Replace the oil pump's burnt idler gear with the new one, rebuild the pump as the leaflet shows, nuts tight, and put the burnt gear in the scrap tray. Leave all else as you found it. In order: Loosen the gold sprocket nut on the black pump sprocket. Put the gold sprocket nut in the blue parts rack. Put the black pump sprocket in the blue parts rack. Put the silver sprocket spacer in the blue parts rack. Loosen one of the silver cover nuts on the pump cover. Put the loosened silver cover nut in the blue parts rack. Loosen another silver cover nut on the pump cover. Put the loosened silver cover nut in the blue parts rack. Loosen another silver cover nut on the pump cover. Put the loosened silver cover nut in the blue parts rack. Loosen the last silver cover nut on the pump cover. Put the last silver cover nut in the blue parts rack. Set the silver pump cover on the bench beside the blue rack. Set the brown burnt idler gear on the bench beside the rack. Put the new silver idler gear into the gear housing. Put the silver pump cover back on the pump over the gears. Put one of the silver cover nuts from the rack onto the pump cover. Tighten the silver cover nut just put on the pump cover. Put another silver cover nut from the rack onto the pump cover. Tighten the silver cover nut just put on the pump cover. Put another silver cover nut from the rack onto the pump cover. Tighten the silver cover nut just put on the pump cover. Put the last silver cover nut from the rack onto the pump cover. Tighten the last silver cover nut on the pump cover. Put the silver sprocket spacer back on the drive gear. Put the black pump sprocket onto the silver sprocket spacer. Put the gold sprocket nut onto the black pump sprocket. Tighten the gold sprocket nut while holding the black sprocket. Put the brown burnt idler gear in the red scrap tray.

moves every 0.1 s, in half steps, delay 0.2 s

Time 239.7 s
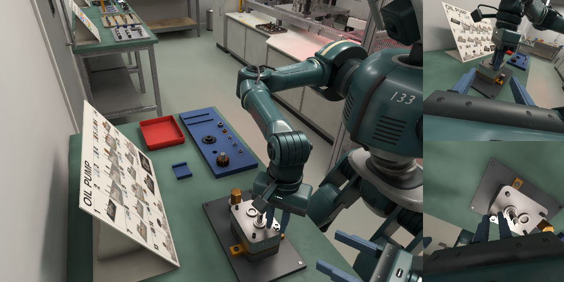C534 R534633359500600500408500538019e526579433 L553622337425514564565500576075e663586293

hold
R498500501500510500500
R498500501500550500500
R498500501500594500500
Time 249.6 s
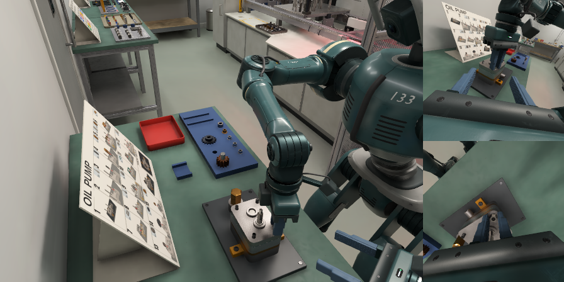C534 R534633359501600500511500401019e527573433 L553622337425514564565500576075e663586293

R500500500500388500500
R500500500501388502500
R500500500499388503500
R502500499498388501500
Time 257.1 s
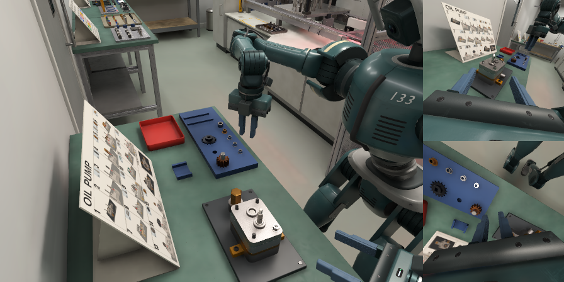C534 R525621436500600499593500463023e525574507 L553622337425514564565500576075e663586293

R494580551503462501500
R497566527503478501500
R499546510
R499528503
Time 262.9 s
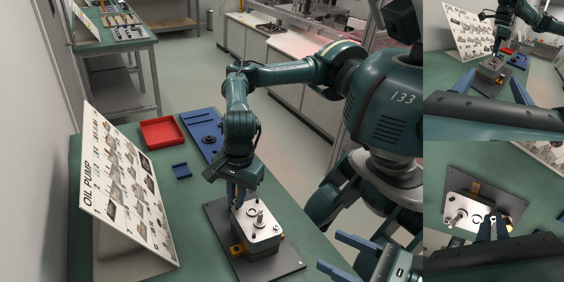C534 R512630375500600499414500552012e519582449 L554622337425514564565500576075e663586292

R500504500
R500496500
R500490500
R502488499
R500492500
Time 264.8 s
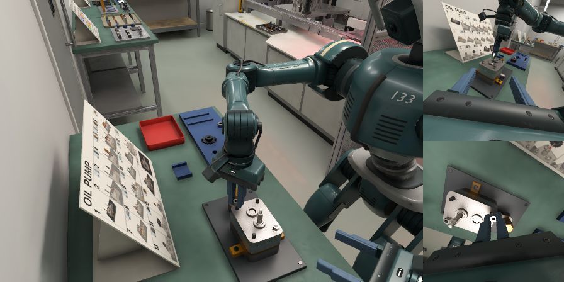C534 R512630375500600499414500552012e519582449 L554622337425514564565500576075e663586293

R499504498
hold
R501504497
hold
R502504499
R503504501
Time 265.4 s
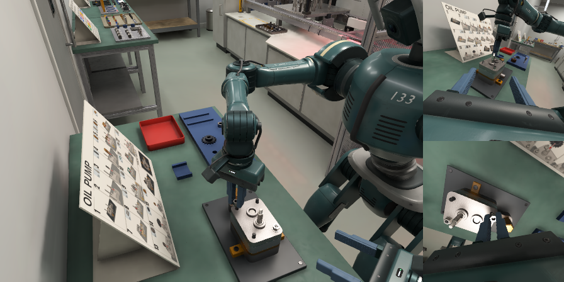C534 R512630375500600500414500552012e519582449 L553622337425514564565500576075e663586292

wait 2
R501504502
R499504503
hold
R496504502
hold
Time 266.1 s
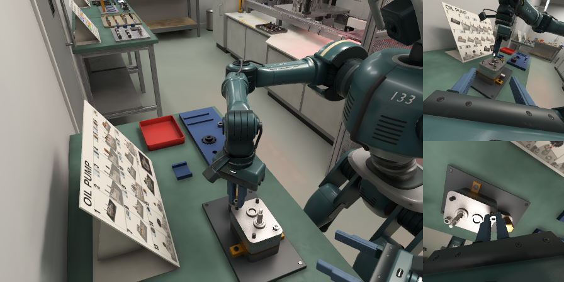C534 R513630375500600499414500552012e519582449 L553622337425514564565500576075e663586293

R497504499
hold
R499504498
R499506498
R502508499
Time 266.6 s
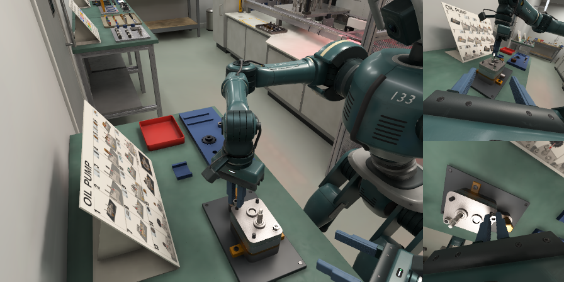C534 R512630375500600500414500552012e519582449 L553622337425514564565500576075e663586293

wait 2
R502500499
R502494499
R500490500
R500490500
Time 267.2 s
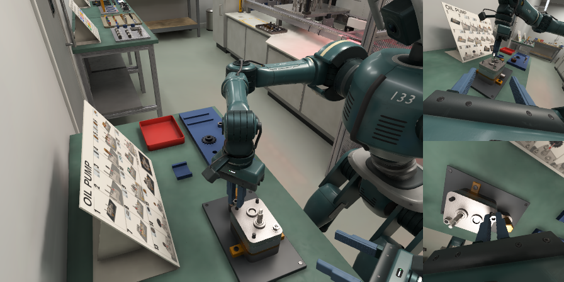C534 R512630375500600500414500552012e519582449 L553622337425514564565500576075e663586292

R500492500
hold
R500498500
hold
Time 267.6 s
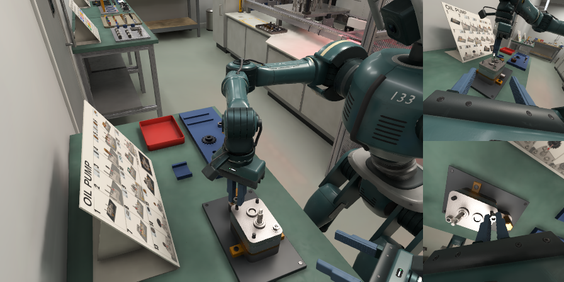C534 R513628375500600500414500552012e519581449 L553622337425514564565500576075e663586293

hold
R500506500
R500512500
R500516500
R500514500
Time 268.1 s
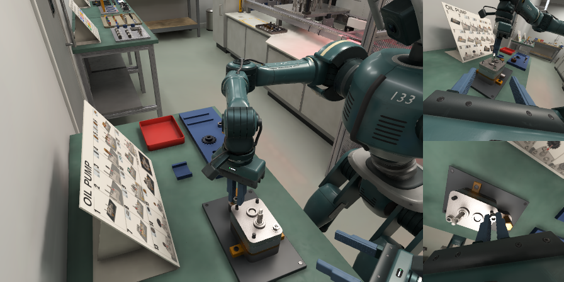C534 R513629375500600500414500552012e519581449 L553622337425514564565500576075e663586293

R500512500
R500514500
hold
hold
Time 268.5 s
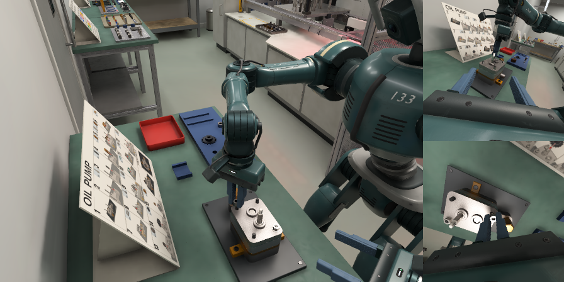C534 R513630375500600499414500552012e519582449 L554622337425514564565500576075e663586292

R500510500
R500504500
R499504498
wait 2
R501504497
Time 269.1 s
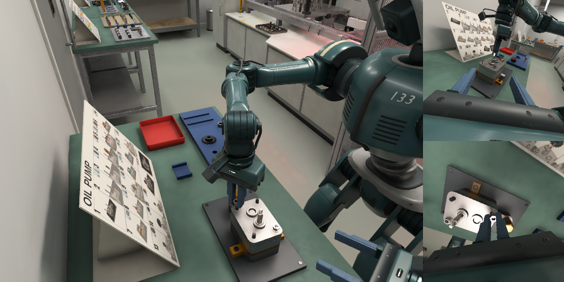C534 R513630375500600500414500552012e519582449 L553622337425514564565500576075e663586292

R502504499
hold
R501504502
hold
R500504504
hold
R498504501
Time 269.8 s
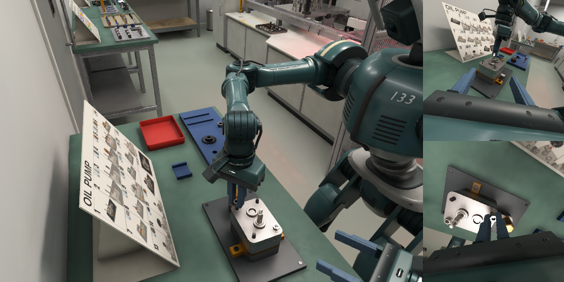C534 R513630375500600500414500552012e519582449 L553622337425514564565500576075e663586293

hold
R496504500
hold
R497504499
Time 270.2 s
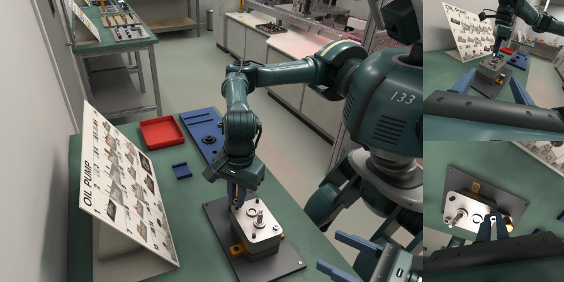C534 R513630375500600500414500552012e519582449 L553622337425514564565500576075e663586293

R499504498
R501506497
R502508499
hold
hold
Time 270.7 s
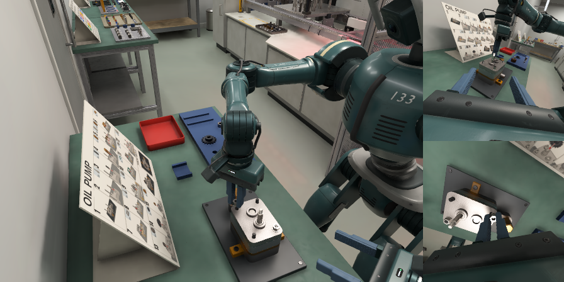C534 R512630375500600500414500552012e519582449 L553622337425514564565500576075e663586293

R502500499
R502494499
R500490500
R500490500
R500492500
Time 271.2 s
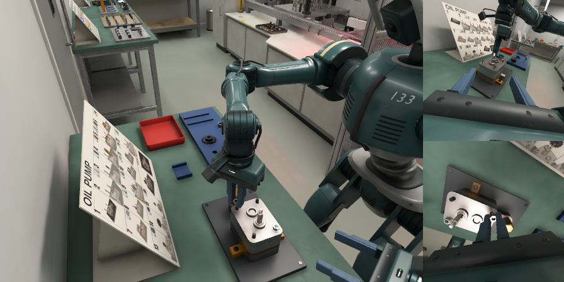C534 R512630375500600500414500552012e519581449 L553622337425514564565500576075e663586293

hold
R500498500
hold
hold
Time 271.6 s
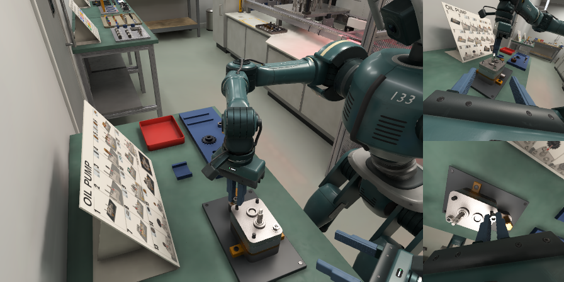C534 R512628375500600500414500552012e519581449 L553622337425514564565500576075e663586293

R500506500
R500512500
R500516500
R500514500
R500512500
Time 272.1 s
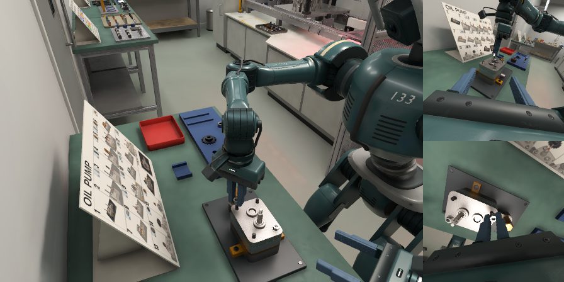C534 R512630375500600500414500552012e519582449 L553622337425514564565500576075e663586293

R500514500
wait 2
R500510500
R500506500
R499504498
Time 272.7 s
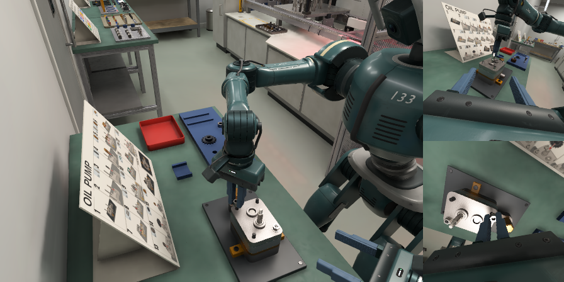C534 R512630375500600499414500552012e519582449 L554622337425514564565500576075e663586292

hold
R501504497
hold
R502504499
R503504501
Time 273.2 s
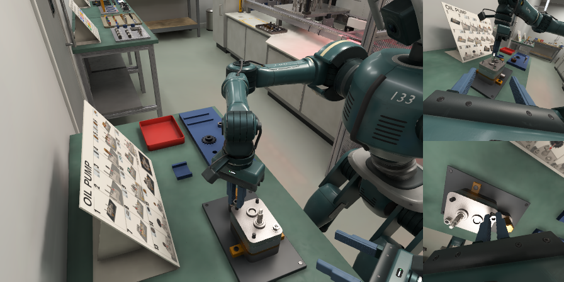C534 R512630375500600500414500552012e519582449 L553622337425514564565500576075e663586292

hold
R501504502
hold
R499504503
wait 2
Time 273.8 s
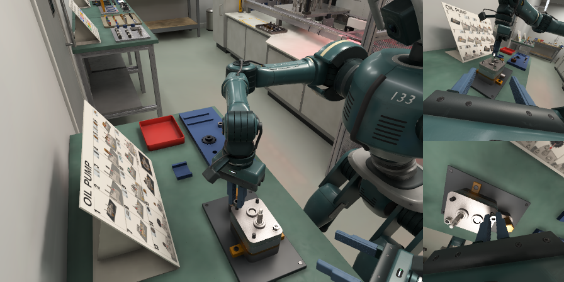C534 R513630375500600500414500552012e519582449 L553622337425514564565500576075e663586293

R496504502
hold
R497504499
R499504498
R501506497
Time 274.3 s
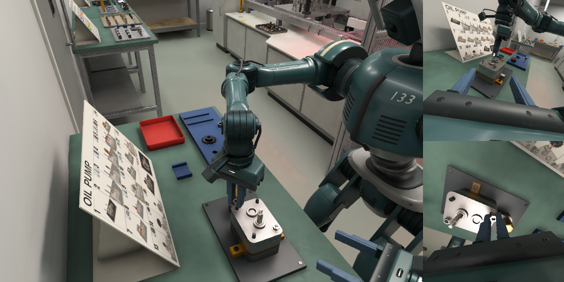C534 R512630375500600500414500552012e519582449 L553622337425514564565500576075e663586293

R502508499
hold
hold
R502500499
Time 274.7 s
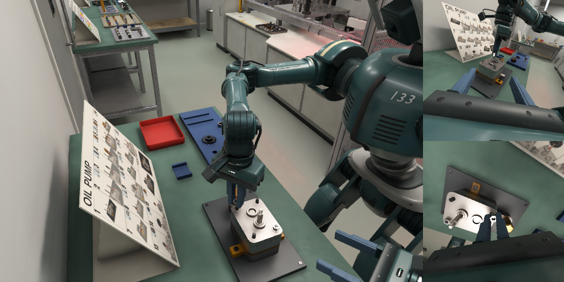C534 R512630375500600500414500552012e519582449 L553622337425514564565500576075e663586293

R502494499
R500490500
R500490500
R500492500
hold
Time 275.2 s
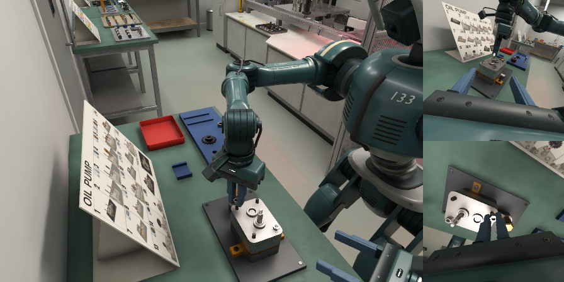C534 R513629375500600500414500552012e519581449 L553622337425514564565500576075e663586292

R500498500
hold
hold
R503504496
R503510494
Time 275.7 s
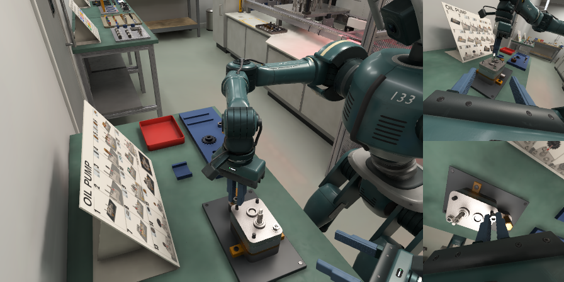C534 R512628375500600500414500552012e519581449 L553622337425514564565500576075e663586293

R502516495
R499516498
R500514500
R500510500
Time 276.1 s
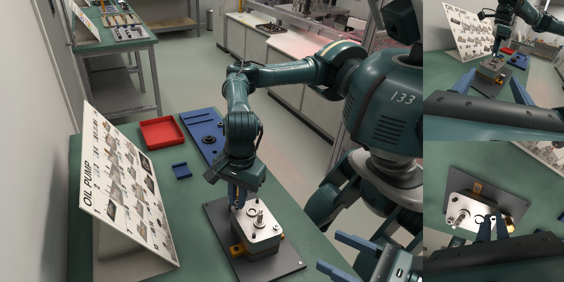C534 R513631374500600500414500552012e519581448 L553622337425514564565500576075e663586293

R500506500
hold
hold
R500502500500548500500
R500500500499598498500
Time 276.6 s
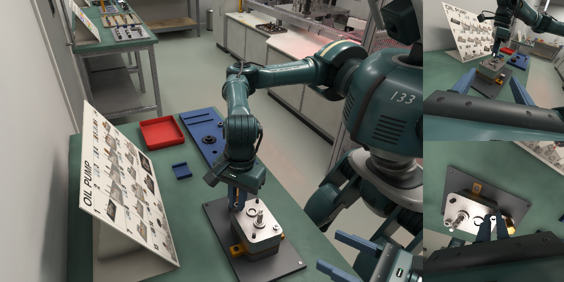C534 R513632374500600500414500552012e519582448 L553622337425514564565500576075e663586293

R498500501499616498500
R498500501499616498500
R498500501500616500500
R498500501500616500500
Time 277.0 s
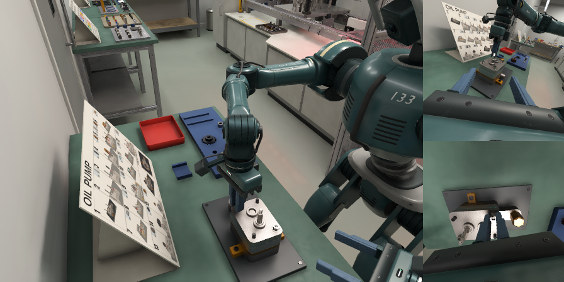C534 R513632374500600500458500591012e519582448 L553622337425514564565500576075e663586293

R498500501499618498500
R498500501499618498500
R498500501500616500500e500494500
R498500501502616499500
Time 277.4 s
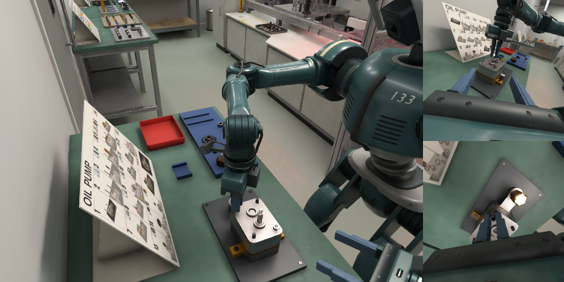C534 R513632374500600500544500590012e519582448 L553622337425514564565500576075e663586293

R498500501501616497500
R498500501500616500500
R498500501500618500500
R498500501500618500500
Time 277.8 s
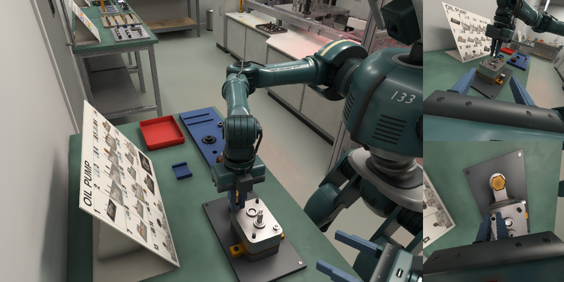C534 R513632374500600500597500522012e519582448 L553622337425514564565500576075e663585292

R500500500500616500500e501492497
R500500500500616500500
R500500500499616498500
R500500500499616498500
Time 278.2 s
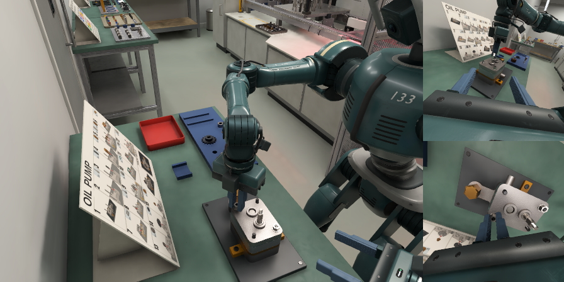C534 R513632374500600500570500429012e519581448 L553622337425514564565500576075e664586293

R500500500499614498500
R500500500499616498500
R500500500501616497500
R500500500501614497500
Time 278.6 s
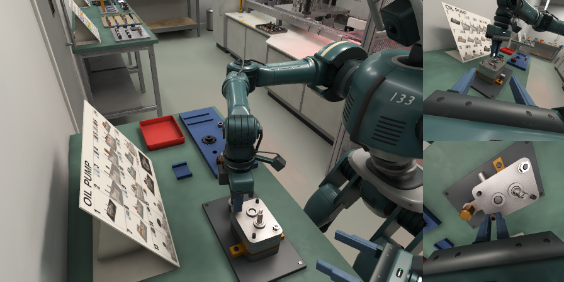C534 R513632374500600500500500400012e519580448 L553622337425514564565500576075e664586293

R500500500500602500500
R500500500500584500510
R500500500500550500507
hold
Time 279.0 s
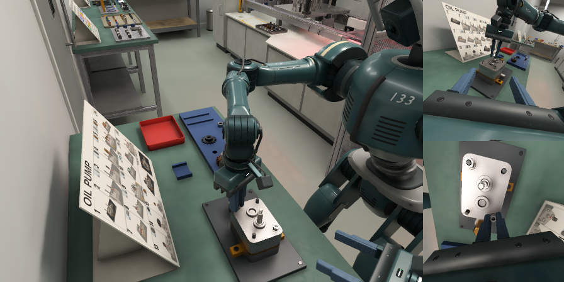C534 R513632374500600500425500434012e519580448 L553622337425514564565500576075e664586293

hold
R500500500500492500500
R500500500500452500500
R500498500500410500500
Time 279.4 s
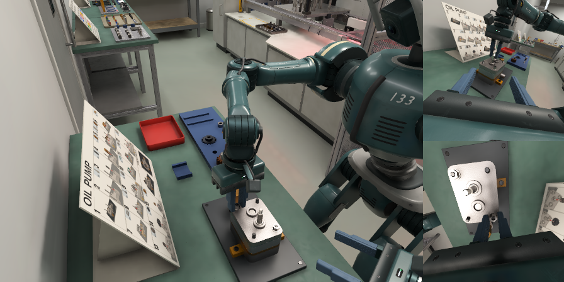C534 R513632374500600500413500451019e519580448 L553622337425514564565500576075e664586293

R500498500500392500500
R500500500500388500500
R500500500501386502500
R500500500501388502500
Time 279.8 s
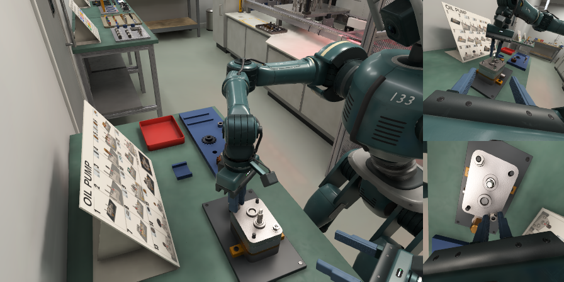C534 R513632374500600500463500407019e519580448 L553622337425514564565500576075e664586293

R500500500500386500500
R500500500498388501500
R500500500498388501500
R500500500501388502500
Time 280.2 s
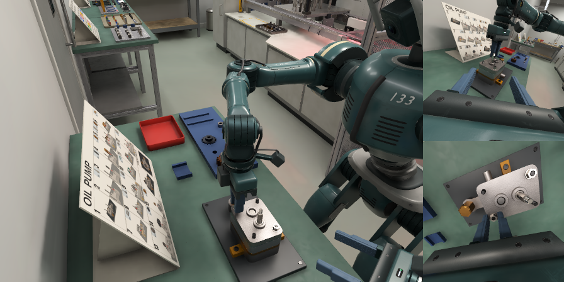C534 R513632374500600500537500407019e519581448 L553622337425514564565500576075e664586293

R500500500501388502500
R500500500500388500500
R500500500500390500500
R500500500500388500500
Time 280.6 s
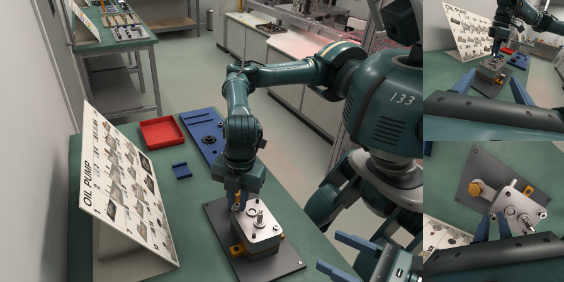C534 R513632374500600500595500468019e519581448 L553622337425514564565500576075e664586293

R500500500500388500500
R500500500498388501500
R500500500498388501500
R500500500501388502500
